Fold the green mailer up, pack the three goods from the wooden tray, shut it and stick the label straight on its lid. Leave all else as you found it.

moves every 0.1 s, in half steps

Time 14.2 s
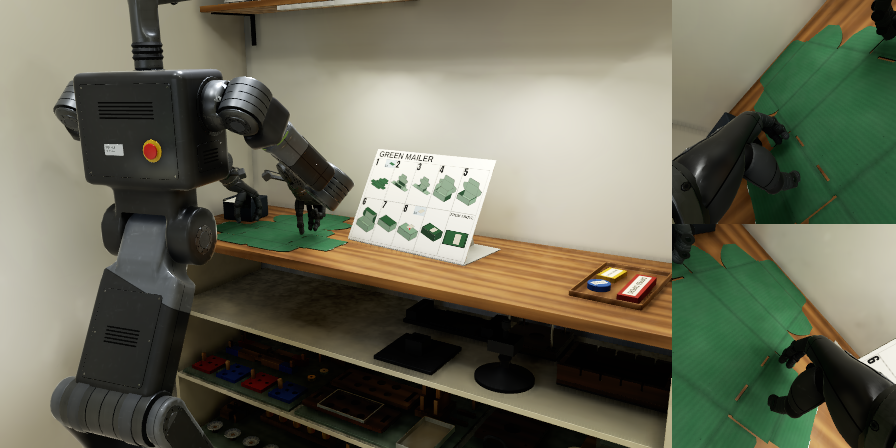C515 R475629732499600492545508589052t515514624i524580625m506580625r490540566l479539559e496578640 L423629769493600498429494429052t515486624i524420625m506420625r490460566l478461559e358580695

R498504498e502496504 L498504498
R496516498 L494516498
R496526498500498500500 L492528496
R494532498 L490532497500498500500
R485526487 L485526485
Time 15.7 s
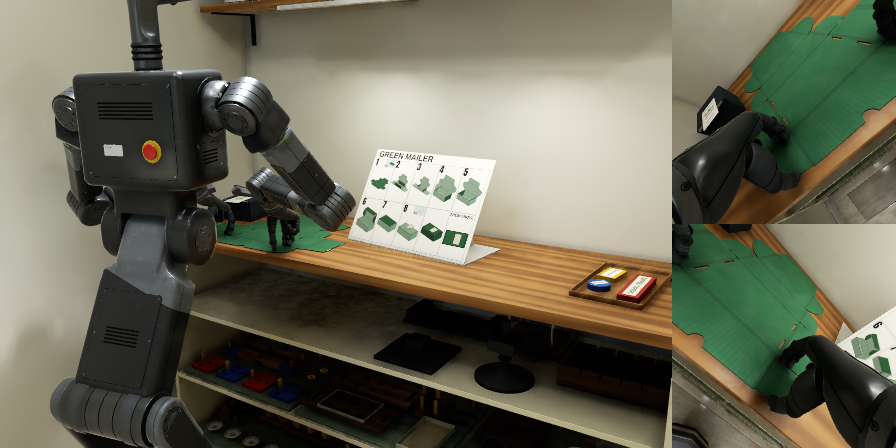C515 R456634706500600494544505590051t515514624i524580625m506579625r490540566l479539559e497588626 L403635743494600499430495428052t515487624i524420625m506420625r490460566l478461559e331593677

L478506471
hold
Rm501502500
hold
R502508494t500497500i500497500m501505500 L496504500t500502500i500499500m500497500
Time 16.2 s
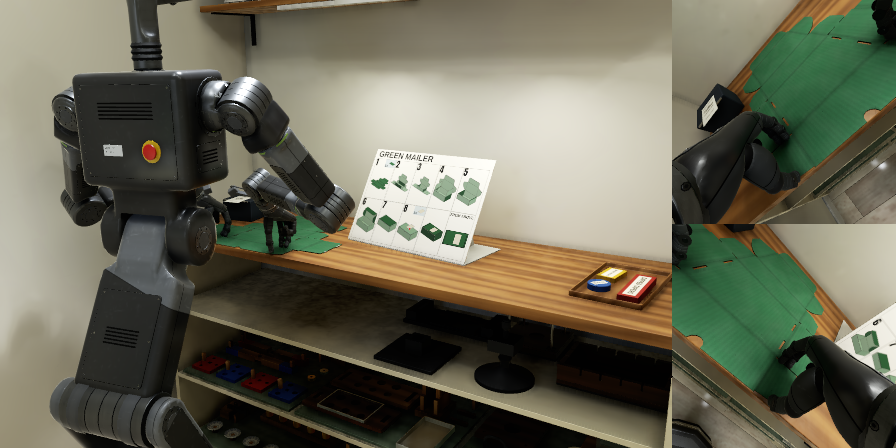C515 R455634704500600494544506589051t515514624i524579625m507580625r490540566l479539559e496589625 L402635741494600499430495428051t515487624i524422625m506420625r490460566l478461559e328593676

R516492499494502500500t500492500i500504500m500510500 L497488516496496504500t500508500i500492501m500490500
R537474510492506502500t500487500i501512501m500517500 L498470538494492504500t500513500i500484500m501482499
R564468527492510504500t500487500i500517500 L503466564494488504500t500513500i500481500m500485500
R578474538492514504500m499507500 L508476580494484506500t500509500i500490499m500493500
R586484539492514504500m499501500 L511486588494482506500
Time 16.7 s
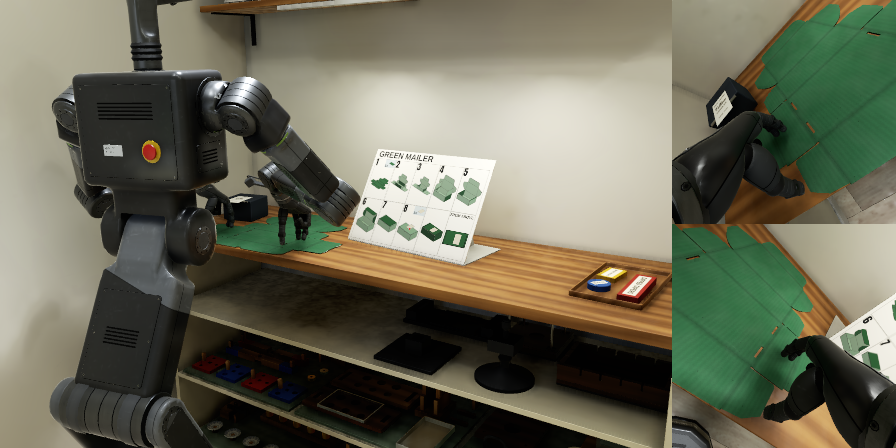C515 R465630708497599489550511586082t515499624i524595626m507597625r490540566l479539559e500585627 L402630752491599494436489424083t515501624i524403626m506403625r490460566l478461559e334590684

R584488541492514504500 L513490587494484506500i500501500m500501500
R575498550494510504500m500499500 L523496583496488504500m500501500
R561504557498506502500e500476536 L532502574
R536504540 L525504547
L511500517
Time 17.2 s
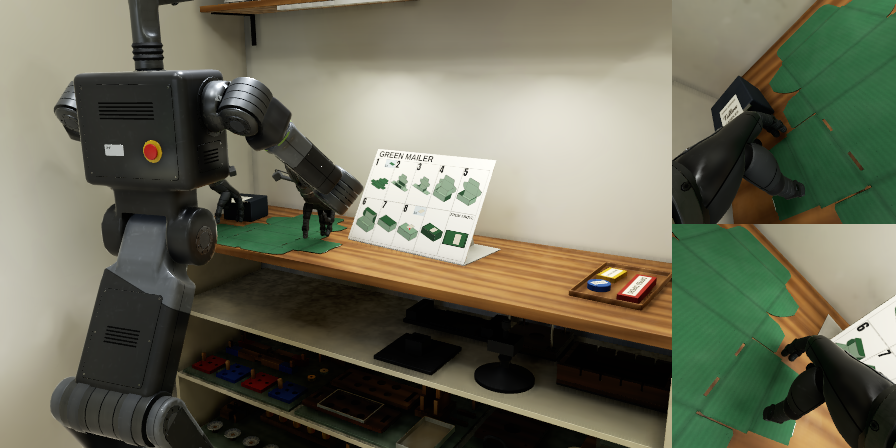C515 R482630721493599485556517581084t515498624i524596625m506596625r490540566l479539559e501580634 L407630771489599489444484419084t515503624i524404626m506404625r490460566l478461559e351581696

L500498500502500500500
R498498496
hold
hold
hold
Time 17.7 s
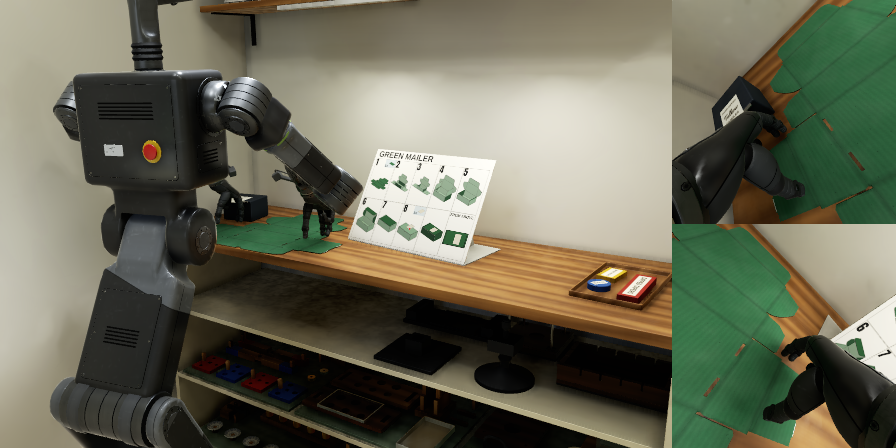C515 R482630721493599485556516582084t515498624i524596625m506596625r490540566l479539559e501580634 L407630772489599489444485419084t515503624i524404626m506404625r490460566l478461559e351581696

hold
L502494496
hold
hold
hold
hold
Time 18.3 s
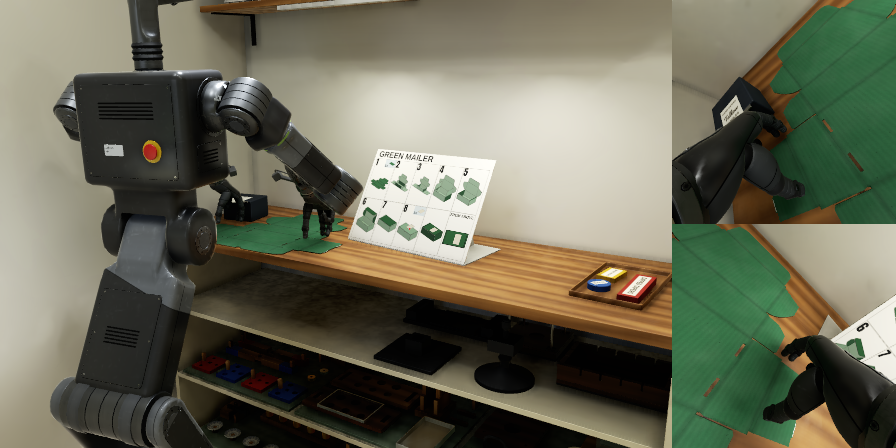C515 R482630721493599485556516582084t515498624i524596625m506596625r490540566l479539559e501580634 L408630771489599490444485419084t515503624i524404626m506404625r490460566l478461559e351581696

R500516500 L498514500
R498528498 L498528498
R489524485 L489524485
R478508469 L480508469
R465504450 L468500456
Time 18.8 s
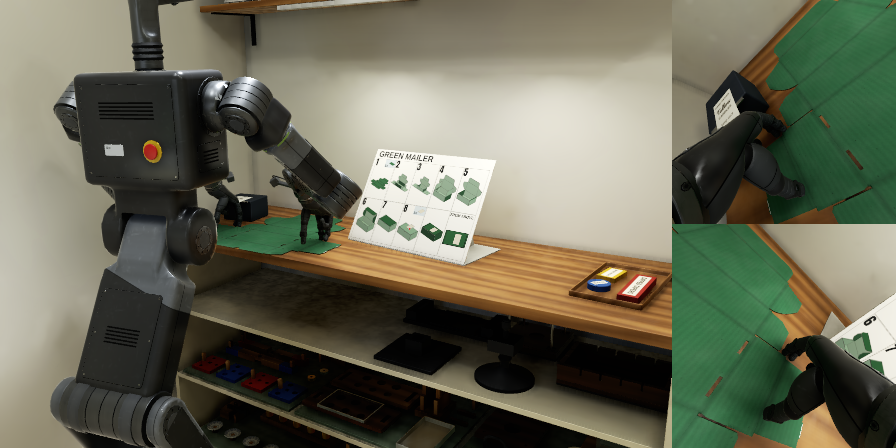C515 R480634718494599486556515582085t515498624i524598625m506597625r490540566l479539559e501582632 L405634768489599490443485419084t515503624i524403625m506404625r490460566l478461559e349583694

R459504440498502500500i500497500 L463500446
R456504436 L459500444i500502500
R455504438m500498501 L459500442
R457502438e503512474 L461500444498502502500
R459502440e503510476 L465500446i499502500
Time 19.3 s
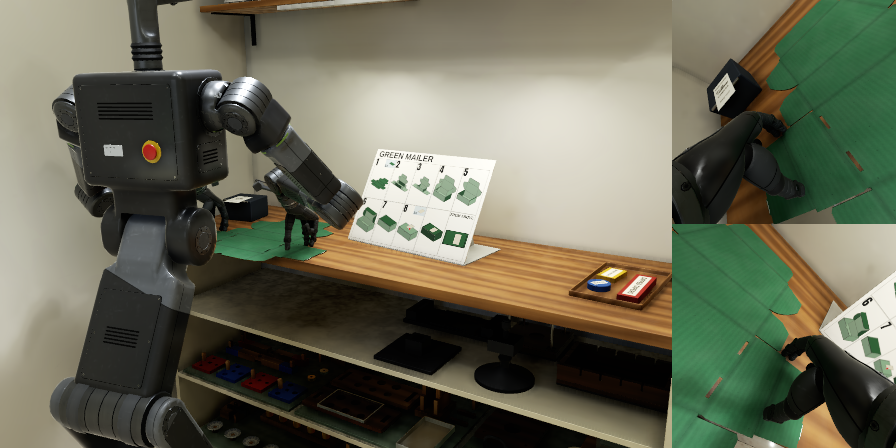C515 R469634703494599487557514581084t515498624i524596625m506597625r490540566l479539559e501586623 L395634754489599490443485419084t515503624i524404625m506404625r490460566l478461559e335589684

R467502450i500499501 L470500456
R476502461m501497501 L476498467
R487502477 L487498481
hold
Rm500498500
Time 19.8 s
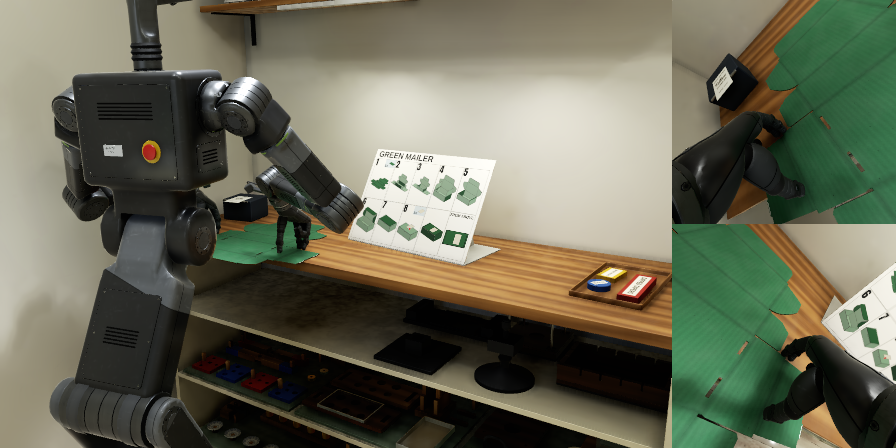C515 R465633698494599486557515581083t515498624i524596626m507596626r490540566l479539559e501588620 L391634749488599490443485419083t515503624i523405625m506404625r490460566l478461559e328591680

Li501500500
hold
R504488498498498502500i500499500m499499500 L510488491500502498500t500495500i500501500m500506500
R514464503498492502500 L523468481502504498500t500489500i500501500m500510500
R529448510498482502500m500501500 L544464462506506496500t500492501i500506501m500504500r500500499
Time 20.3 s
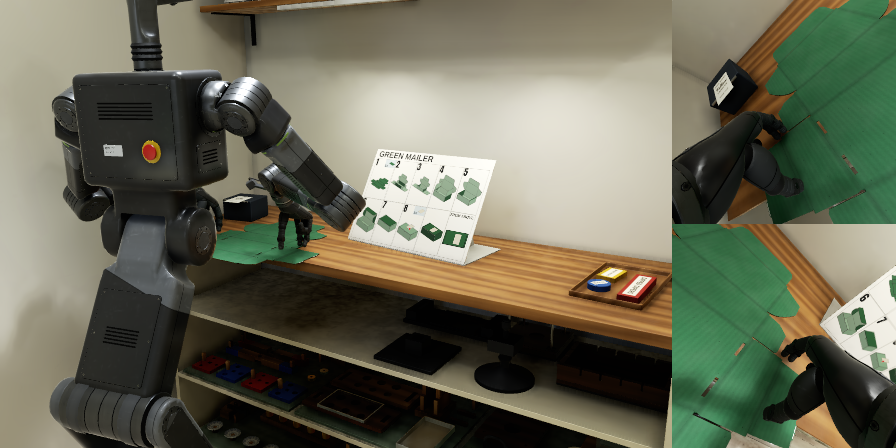C515 R466631698494599485555516582082t515498624i524595626m506594626r490540566l479539559e502586620 L393632747489599490442485420075t515498625i524405625m506410625r490460566l478461559e328591680

R539454516498470502500i500501500 L563476437508508494500t500492501i500509501m500503500r500500497l501500498
R545468518500464504500 L570494418508510494500t500499500i500505500m500503500r500500499l501500500
R549474519500464504500 L573498414510512493500i500503499r500500501
R549476521500464504500 L572500416510512493500t500501499i500502499m500502500
R549474523500464504500 L572504418508512492500t500498500i500502500m500503500
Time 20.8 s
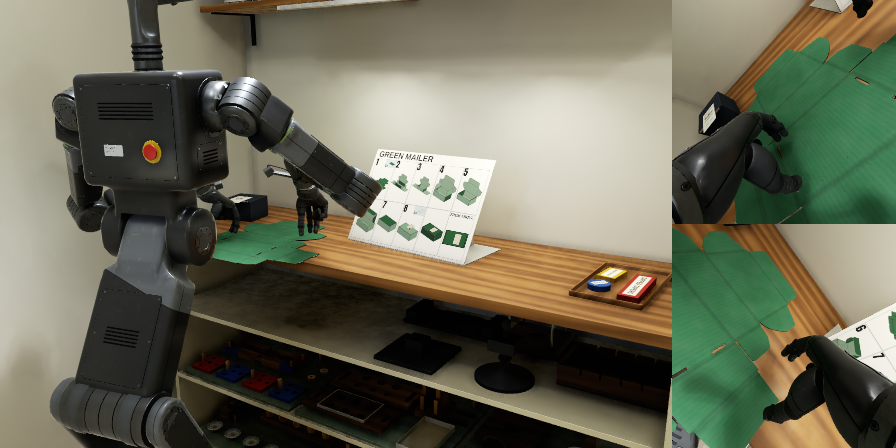C515 R479622703496598483525518595083t515498624i524596626m507595626r490540566l479539559e512578619 L412629727494600499434496425064t515493625i524414625m506414625r490460566l479461559e332597672

R539480518500472502500 L557504437506510494500t501484499i500508500m500508499r500500498l500500498
R521488509 L530500466t500498500i500502500m500501500r500500499l500501500
R502496502500496500500 Lt500503499i500499500m500497500r500500501l500500501
Lt499508500r500500501
hold
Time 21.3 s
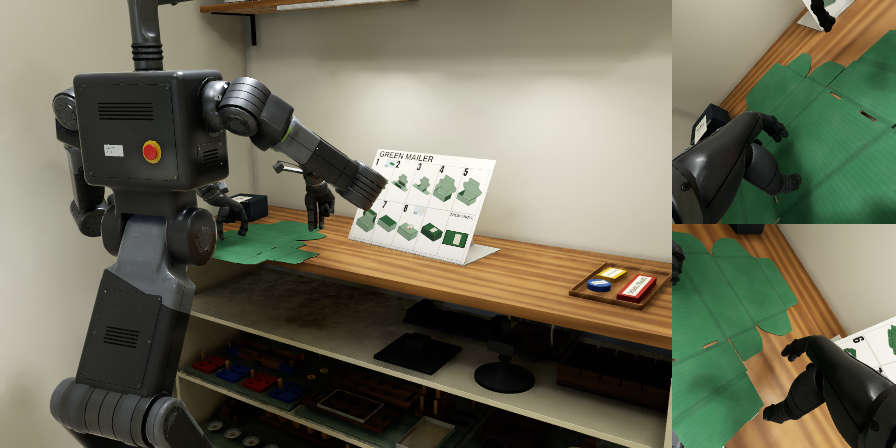C515 R483620705497598482516518597083t515498624i524596626m507595626r490540566l479539559e515574619 L418630721496600501431498428061t515491624i524415625m506415625r490460566l479461560e335599669

Li500499500
hold
L498500500
R498498498 L496500500
hold
L498498498
hold
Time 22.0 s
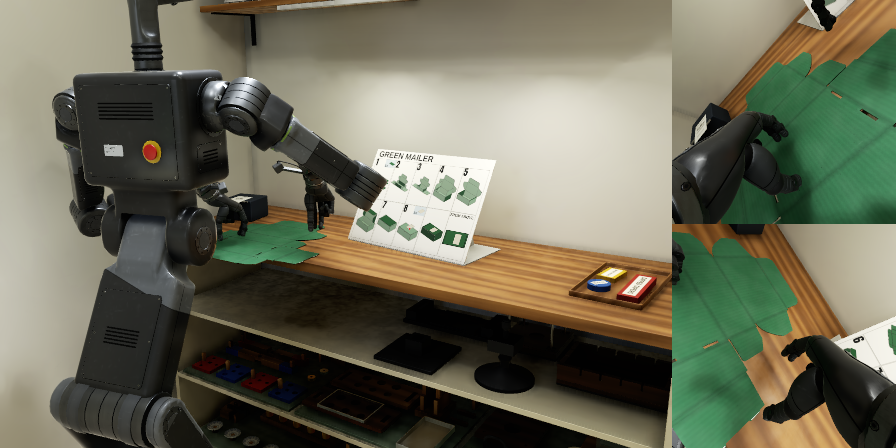C515 R482620705497598482516518597083t515498624i524596626m507595626r490540566l479539559e515574619 L418630722496600501431498428062t515492625i524415625m506415625r490460566l479461560e335599669

hold
Rt517514500i498509498m497486500r500498494l500498496
Rt517528500i499515496m497488501
Rt515529500i500515496m497487500r500498494l500499496
Rt510532494i501514494m500486497r500499496
Rt507534487i501510495m501486497
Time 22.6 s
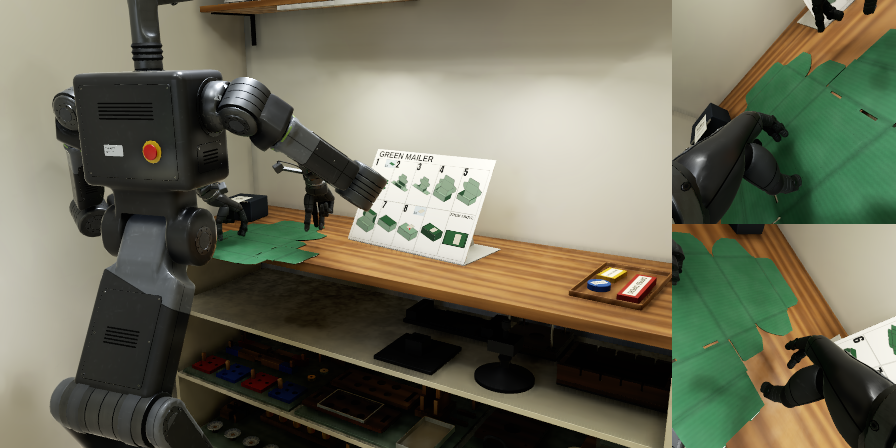C515 R482620705497598482516518597053t534529624i523614621m503579625r490538560l479538555e515574619 L418630722496600501431498428062t515492625i524415625m506415625r490460566l479461560e335599669

Rt505533484m501486496r500500499
Rt501529481i501506497m501487495
Rt499525479i501506497m500487495
Rt498521480i501506497m500488494
Rt498515484i500506496m500488493
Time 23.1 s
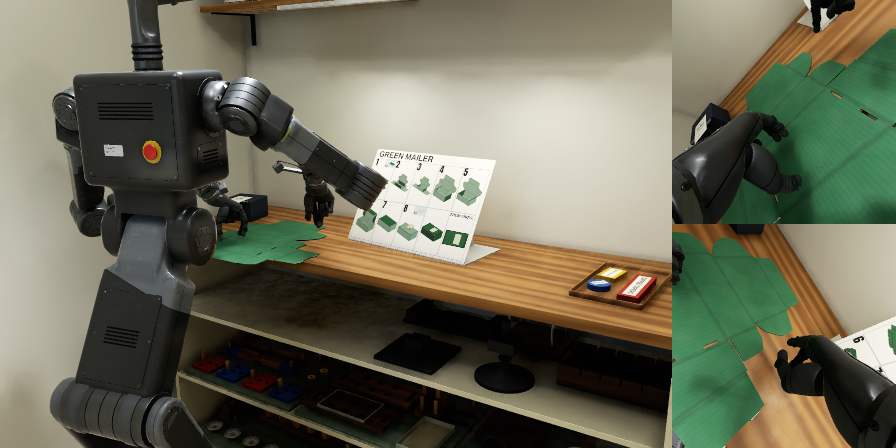C515 R482620705497598482516518597003t538572599i524620618m505559619r490538559l479538554e515574619 L418630722496600501431498428062t515492625i524415625m506415625r490460566l479461560e335599669

Ri500505496m500489492
Ri500506496m500489492
Rt500501499i501508494m501490492
R507498514500492500500t501501500i501508493m500491491 L498506498502500498500
R522502541500478500500m500492491 L500520496504500494500
